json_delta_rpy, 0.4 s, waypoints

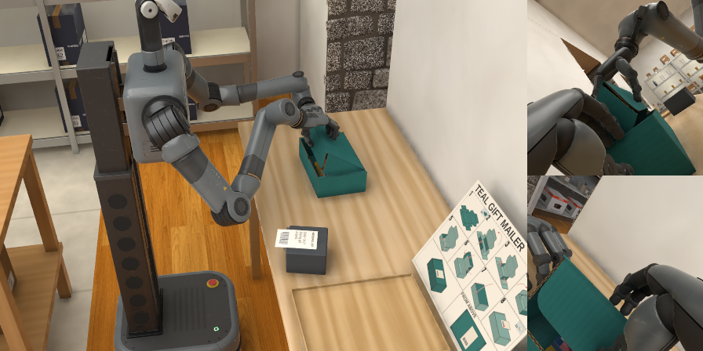R 547 38 937, 26 12 -96, 89 35 29, 55, tips 18 12 124, 27 85 124, 6 82 124, -16 81 121. L 553 174 872, 9 -79 -61, -7 61 -79, 31, tips 17 -23 124, 26 -70 124, 6 -71 125, -15 -70 121. Base. Camera 182 -1681 2021, 8 81 -57, 99 -12 -3

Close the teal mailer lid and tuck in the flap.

{"right": {"position": {"x": 0.6, "y": -0.9, "z": -7.5}, "rotation": {"roll": -0.1, "pitch": -0.2, "yaw": 0.2}, "grip": 0.42, "thumb": {"thumb_x": -1.1, "thumb_y": 3.8, "thumb_z": 0.0}, "index": {"index_x": -0.3, "index_y": -0.7, "index_z": 0.1}, "middle": {"middle_x": 0.0, "middle_y": -1.5, "middle_z": 0.0}, "ring": {"ring_x": 0.3, "ring_y": 0.3, "ring_z": 0.0}}, "left": {"position": {"x": 0.1, "y": 0.0, "z": -7.3}, "rotation": {"roll": 0.8, "pitch": 0.6, "yaw": -0.1}, "grip": 0.17, "thumb": {"thumb_x": -0.1, "thumb_y": 0.7, "thumb_z": -0.4}, "index": {"index_x": 0.0, "index_y": -0.1, "index_z": 1.0}, "middle": {"middle_x": 0.0, "middle_y": 12.0, "middle_z": -3.0}, "ring": {"ring_x": -0.5, "ring_y": -0.7, "ring_z": 0.0}}}
